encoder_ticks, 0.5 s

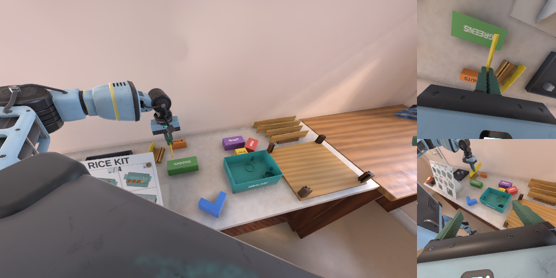R joints 47 72 -11 111 -54 76 -40, 391 -295 1244, 23 83 -50, 97 -26 0, 110. L joints 106 59 -109 97 -87 77 -105, 460 363 996, 0 0 -100, -61 79 0, 3. Torso joints 515. Base. Camera 93 30 1445, 68 26 -68, 36 -93 0
2582,2866,1918,3315,1439,2911,1595,110,3248,2715,808,3149,1055,2925,855,3,515,0,0,2048

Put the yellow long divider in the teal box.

2583,2868,1922,3318,1442,2910,1596,110,3243,2511,809,3107,1073,2901,1334,4,514,0,0,2048
